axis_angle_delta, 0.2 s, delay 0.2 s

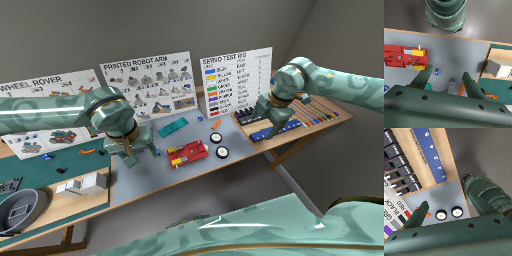R 379 -359 142, 0 0 -100, -100 0 0, 97. L 356 97 147, 0 0 -100, 0 100 0, 73. Base. Camera 133 -19 535, 60 -15 -78, -24 -97 0

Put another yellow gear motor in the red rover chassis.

right position: 0.0 0.0 0.0; rotation: -0.97 0.24 0.02 0.1
left position: 0.0 0.1 0.0; rotation: -0.99 0.14 -0.02 0.1
base: 0.3 11.0 -4.5
